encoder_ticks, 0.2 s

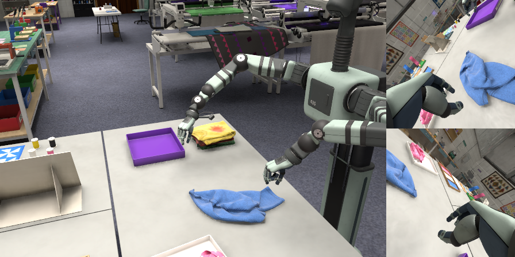R joints 105 40 40 73 2 -15 -74, 654 -245 163, 17 12 -98, 79 57 21, 13, tips 13 21 104, 13 58 106, 5 36 63, -8 33 56. L joints 102 65 70 128 47 27 -56, 461 202 182, 5 -3 -100, -94 35 -6, 13, tips 13 -21 104, 13 -58 105, 6 -36 62, -8 -34 55. Torso joints 799. Base. Camera 1043 1065 893, -28 -86 -44, -95 32 -3
3240,2507,2502,2876,2071,1879,1206,13,13,21,104,13,58,106,5,36,63,-8,33,56,3213,2785,2846,3507,2585,2351,1411,13,13,-21,104,13,-58,105,6,-36,62,-8,-34,55,799,0,0,2048

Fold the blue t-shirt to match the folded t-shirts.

3240,2507,2502,2876,2071,1879,1206,14,13,21,104,12,58,105,5,36,63,-8,33,56,3194,2726,2826,3515,2622,2437,1548,13,13,-21,105,13,-57,105,6,-36,62,-8,-34,55,799,0,0,2048
